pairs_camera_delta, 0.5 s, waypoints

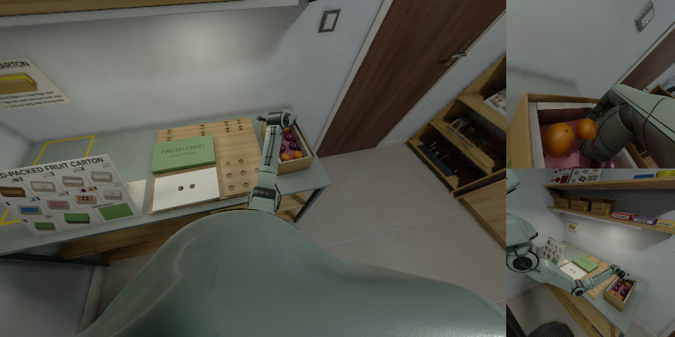R 179 -233 954, 15 34 93, 53 -82 22, 28, tips 19 24 148, 19 88 150, 8 54 75, -14 51 67. Base. Head -12 57. Camera 761, 0 -54 -84

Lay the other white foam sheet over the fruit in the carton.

position x=+0 y=+0 z=+0 grip=+9 thumb thumb_x=+0 thumb_y=-6 thumb_z=+0 index index_x=+0 index_y=+6 index_z=+0 middle middle_x=+0 middle_y=+1 middle_z=+9 ring ring_x=+0 ring_y=-1 ring_z=+8 | base forward=+0 left=+0 turn_left=+0.0 | head pan=-0.1 tilt=+0.0
